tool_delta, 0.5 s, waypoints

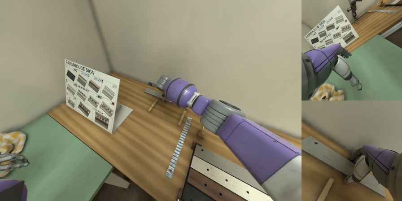R 108 509 519, 1 100 2, 51 -2 86, 66, tips 14 7 124, 23 87 126, 6 88 125, -10 40 66. L -458 392 28, 0 100 0, -50 0 -86, 96, tips 15 12 123, 21 -106 124, 4 -106 125, -13 -107 122. Base. Head 0 47. Camera 500, 0 73 69, 100 0 0

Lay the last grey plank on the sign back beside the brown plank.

R499500502500500500476t501506500i500491500m500490500r500500500 L500500500 B500500500 E500500
